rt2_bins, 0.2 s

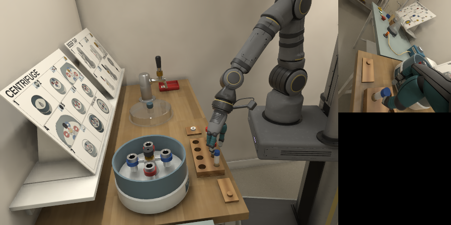R 324 280 97, 0 0 -100, 54 84 0, 20, tips 13 17 105, 13 62 105, 5 36 62. Base. Camera 339 905 563, 17 -87 -47, -99 -15 -9

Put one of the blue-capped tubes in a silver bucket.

0 128 128 124 128 128 128 194 128 128 128 128 128 128 128 128 128 128 128 128
